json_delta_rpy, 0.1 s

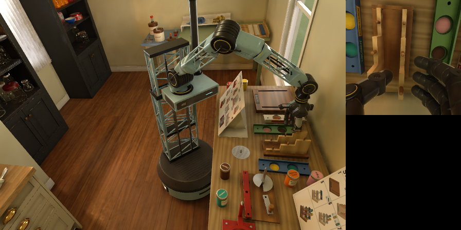R 677 368 168, 0 0 -100, -77 63 0, 34, tips 0 -31 176, 30 27 178, 0 27 178, -30 27 178. Base. Camera 1201 -567 1084, -71 29 -64, 47 87 -12

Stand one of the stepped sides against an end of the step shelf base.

{"arm": {"position": {"x": 0.2, "y": -0.3, "z": -1.6}}}
